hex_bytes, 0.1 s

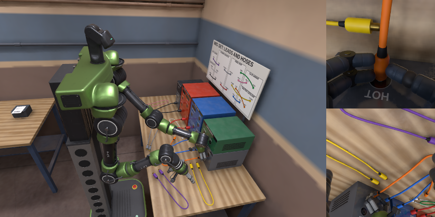R 140 879 607, 15 95 27, -88 0 48, 126, tips 0 -75 146, 12 74 146, -12 74 147. L 330 1015 854, 24 97 -10, -13 14 98, 11, tips 0 14 128, 12 -14 130, -12 -13 131. Base. Camera 1061, 2 56 83, 100 -4 0

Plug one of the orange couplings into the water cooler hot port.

80080080080080080000F800800800800800800800800800800800800800800800FFF800800800800800800800800800800800800
